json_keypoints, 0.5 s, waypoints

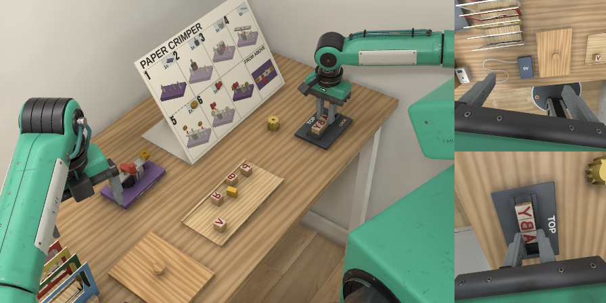R 664 -298 43, 0 0 -100, 95 30 0, 23. L 519 398 296, 0 0 -100, 0 -100 0, 110. Camera -141 503 1013, 62 -37 -70, -57 -82 -6
{"right": {"points": [664.7, -298.2, 162.7, 643.8, -304.8, 42.8, 685.0, -291.8, 42.7]}, "left": {"points": [519.2, 398.3, 416.0, 519.0, 333.2, 296.1, 519.0, 463.2, 296.0]}}

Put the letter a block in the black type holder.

{"right": {"points": [664.9, -298.6, 158.6, 645.8, -304.6, 38.7, 683.5, -292.7, 38.6]}, "left": {"points": [519.2, 398.2, 415.8, 519.1, 333.2, 295.8, 519.0, 463.2, 295.8]}}
